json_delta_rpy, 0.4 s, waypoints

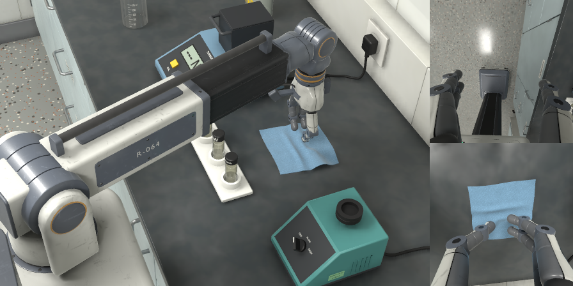R 235 -734 57, 1 -1 -100, 99 -12 1, 20, tips 0 -19 145, 12 18 147, -12 18 147. L 593 -98 260, 0 0 -100, 0 -100 0, 126, tips 0 75 145, 12 -74 147, -12 -74 147. Camera -707 -154 1134, 65 -26 -72, -36 -93 1

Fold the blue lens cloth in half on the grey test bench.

{"right": {"position": {"x": 5.5, "y": 4.0, "z": -41.6}, "rotation": {"roll": 0.1, "pitch": 0.0, "yaw": -0.5}, "thumb": {"thumb_x": 0.0, "thumb_y": -0.1, "thumb_z": 0.3}, "index": {"index_x": 0.0, "index_y": 0.4, "index_z": 0.3}, "middle": {"middle_x": 0.0, "middle_y": -0.1, "middle_z": 0.4}}, "left": {"position": {"x": 0.1, "y": -0.1, "z": -0.1}, "rotation": {"roll": -0.1, "pitch": 0.0, "yaw": 0.0}}}
